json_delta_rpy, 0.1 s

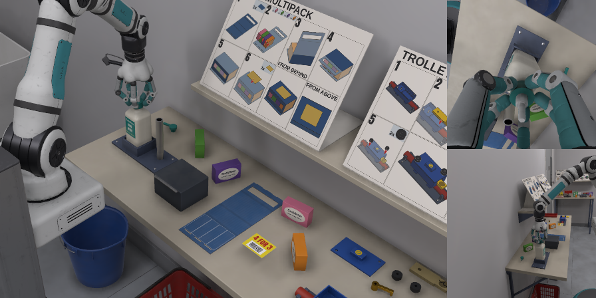R 549 214 184, 0 0 -100, 84 -54 0, 34, tips 0 -23 146, 22 -9 146, 18 19 146, -12 23 145, -24 -6 146. Base. Camera -532 -1069 1238, 61 52 -59, 67 -74 4

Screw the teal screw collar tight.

{"arm": {"position": {"x": 1.1, "y": 0.0, "z": 8.0}, "rotation": {"roll": 0.0, "pitch": 0.0, "yaw": 2.1}, "grip": 0.30, "ring": {"ring_x": -1.4, "ring_y": -0.7, "ring_z": 0.7}}}
